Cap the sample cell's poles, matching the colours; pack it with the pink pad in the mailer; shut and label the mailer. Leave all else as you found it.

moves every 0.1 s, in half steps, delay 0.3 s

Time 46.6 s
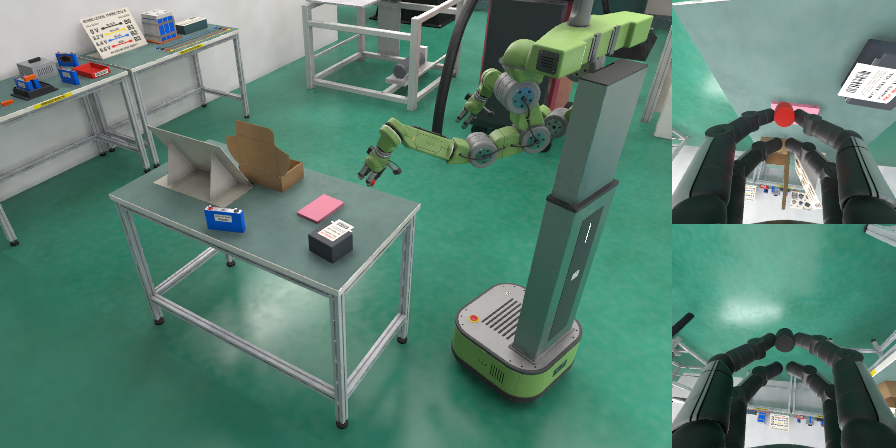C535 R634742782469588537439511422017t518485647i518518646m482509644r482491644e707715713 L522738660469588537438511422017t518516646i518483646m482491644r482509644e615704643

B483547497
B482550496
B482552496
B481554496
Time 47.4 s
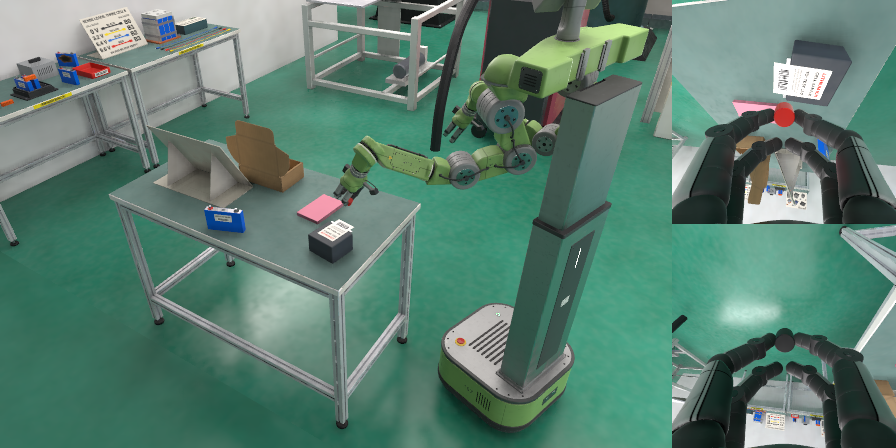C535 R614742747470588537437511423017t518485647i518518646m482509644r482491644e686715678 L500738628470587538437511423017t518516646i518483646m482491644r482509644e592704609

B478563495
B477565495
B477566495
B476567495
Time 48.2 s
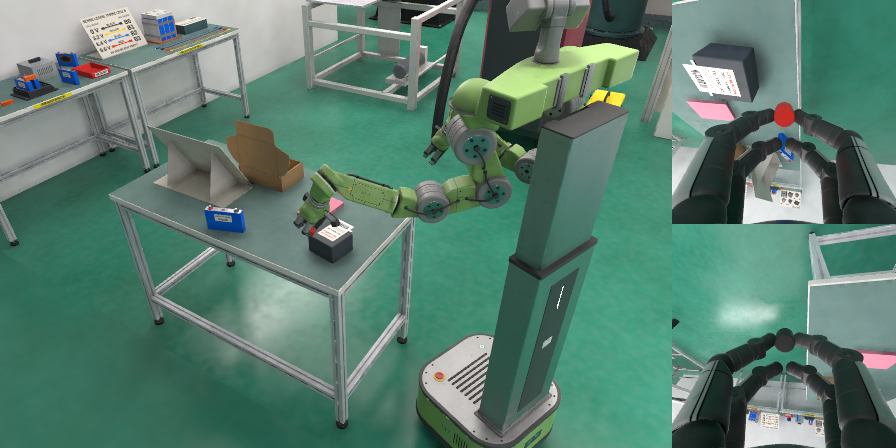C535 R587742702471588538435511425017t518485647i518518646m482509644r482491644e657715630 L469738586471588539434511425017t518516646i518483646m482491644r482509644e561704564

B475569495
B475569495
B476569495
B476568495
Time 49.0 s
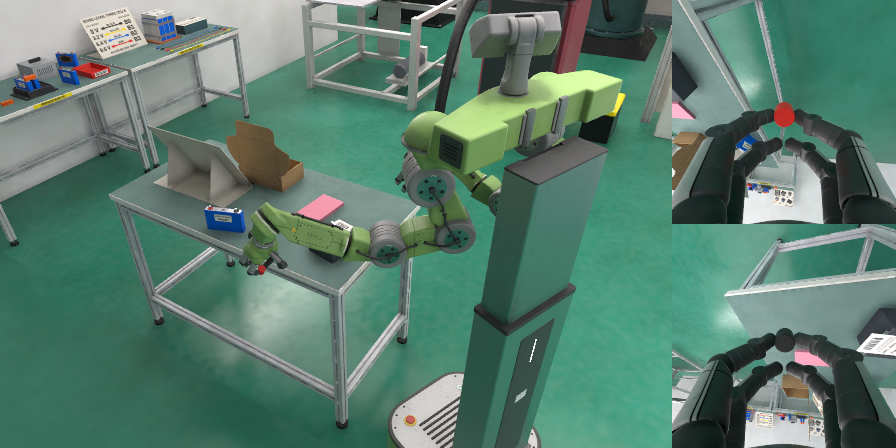C535 R555741653472588539433512427017t518485647i518518646m482509644r482491644e623715579 L434738540472587540432511427017t518516646i518483646m482491644r482509644e526704516

Lt500494498i500508498 B478564495
B478562495
B479560496
B479559496
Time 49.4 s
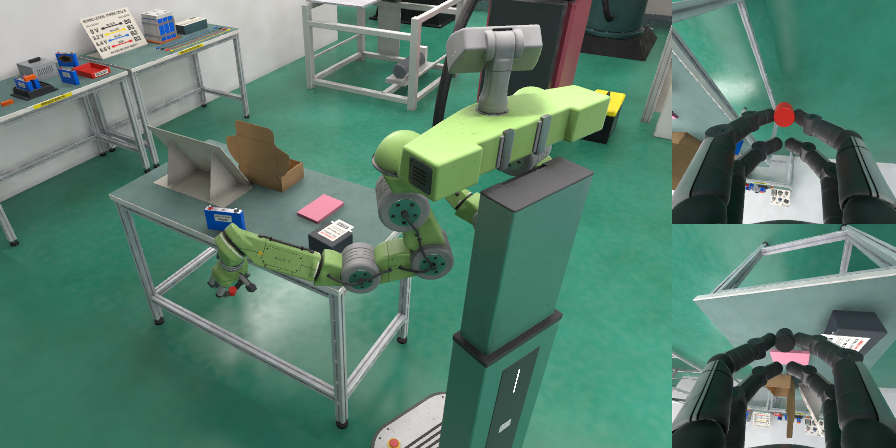C535 R540742630473588539432512428017t518485647i518518646m482509644r482491644e606715555 L417738519473588540431511428017t518516646i518483646m482491644r482509644e508704493

B480557496
B480555496
B482552496
B482550496
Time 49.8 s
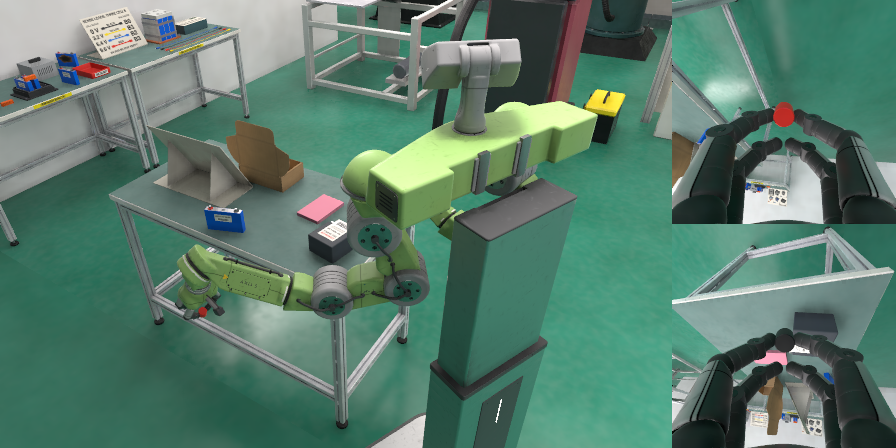C535 R525741608474588540431512429017t518485647i518518646m482509644r482491644e591715533 L401738499473587540430511429017t518516646i518483646m482491644r482509644e491704473

B483547496
B484545496
B486542497
B486539497
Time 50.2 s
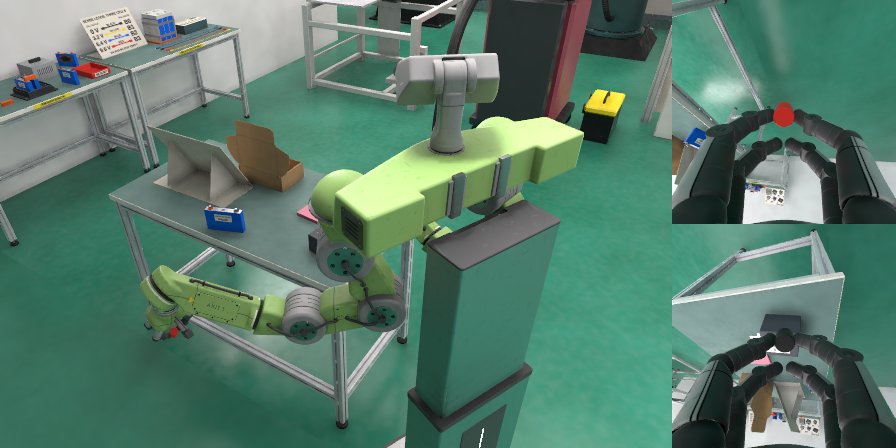C535 R512741590474588540430512429017t518485647i518518646m482509644r482491644e577715514 L386738483474587541429511430017t518516646i518483646m482491644r482509644e477704455

B487536497
B488533497
B489530498
B490527498
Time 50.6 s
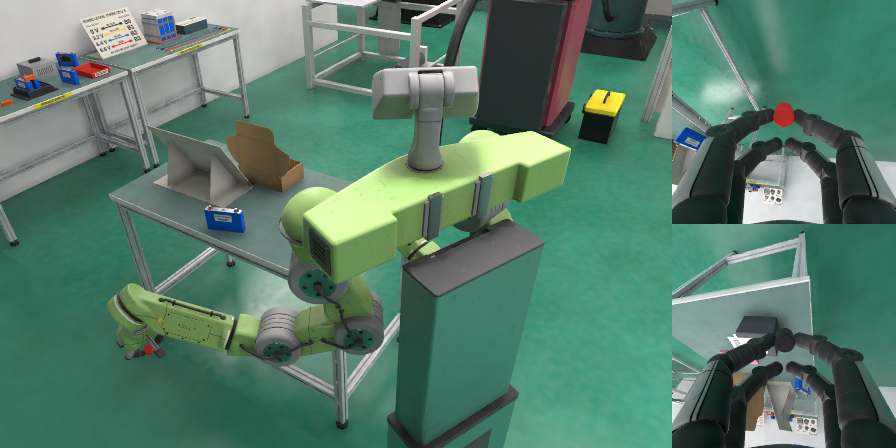C535 R501741576474588540429512430017t518485647i518518646m482509644r482491644e565715499 L375738469474587541429511431017t518516646i518483646m482491644r482509644e465704441

B492524498
B493521498
B494517499
B495513499
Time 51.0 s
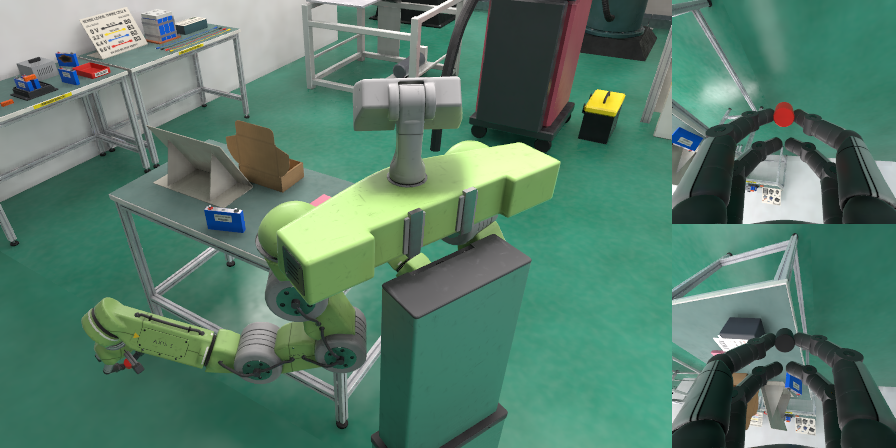C535 R494741565475588541429512431017t518485647i518518646m482509644r482491644e557715488 L366738460475587541428511431017t518516646i518483646m482491644r482509644e456704430

B497510500
B498506500
B499503500
B502502499
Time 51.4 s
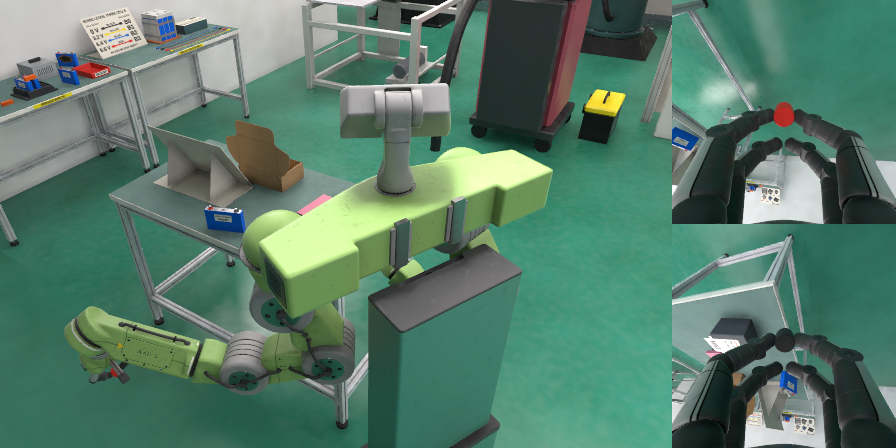C535 R489742559475588541429512431017t518485647i518518646m482509644r482491644e552715482 L361738454475587541428512432017t518516646i518483646m482491644r482509644e451704425

B507504497
B514507495
B522510493
B528514491
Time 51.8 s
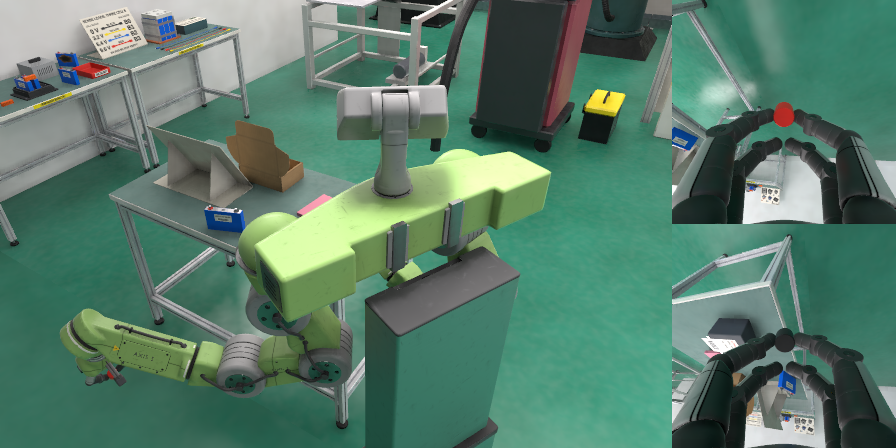C535 R488741558475588541428511431017t518485647i518518646m482509644r482491644e551715480 L360738453475587541428511432017t518516646i518483646m482491644r482509644e449704424

B534517488
B540520486
B545522485
B549524484
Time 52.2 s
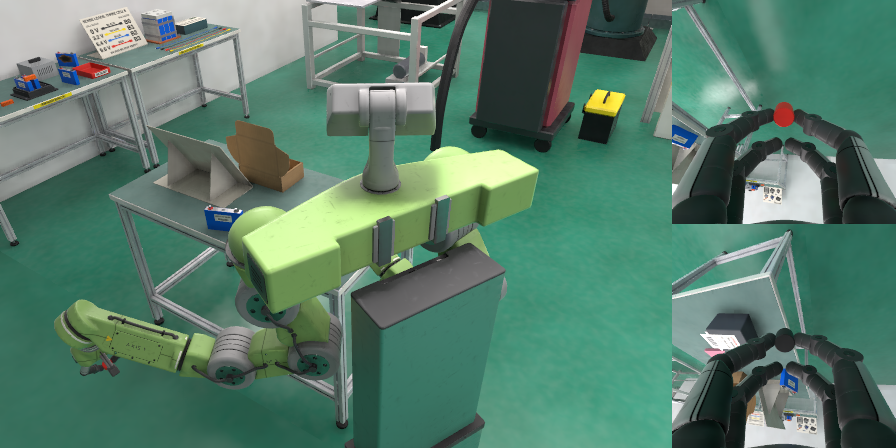C535 R483741563475588541427511432017t518485647i518518646m482509644r482491644e544715485 L353737461475587542427511433017t518516646i518483646m482491644r482509644e441704430

B553525482
B557527481
B560529480
B562530479
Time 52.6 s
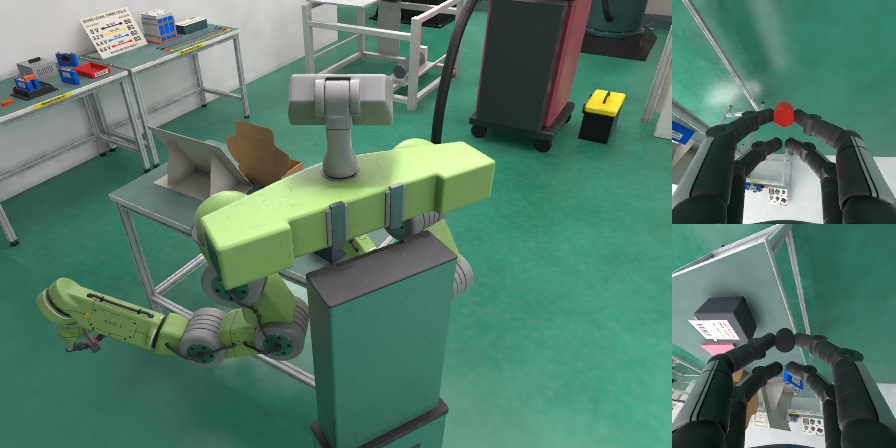C535 R471741577477588542424511436017t518485647i518518646m482509644r482491644e529715495 L337738480477587543424511436017t518516646i518483646m482491644r482509644e424704445

B564531478
B564531479
B563530479
B562530479
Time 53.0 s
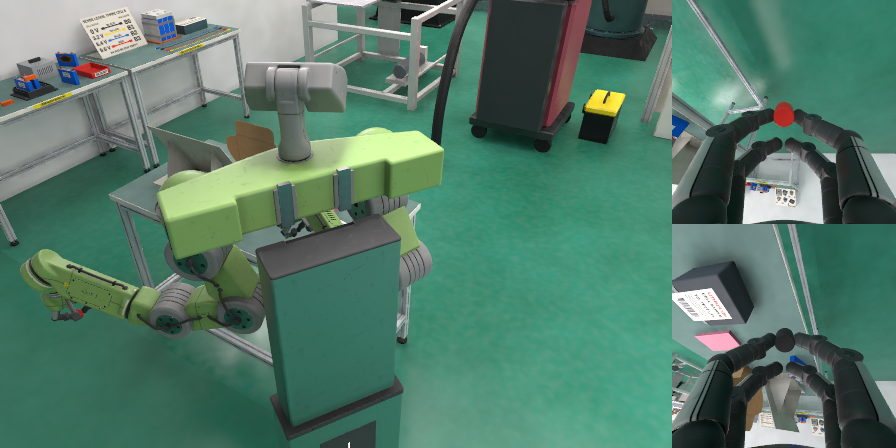C535 R457741595480588543421511440017t518485647i518518646m482509644r482491644e510715510 L318737507480587544420511441017t518516646i518483646m482491644r482509644e403704466

B561529479
B559528480
B556527481
B552525483
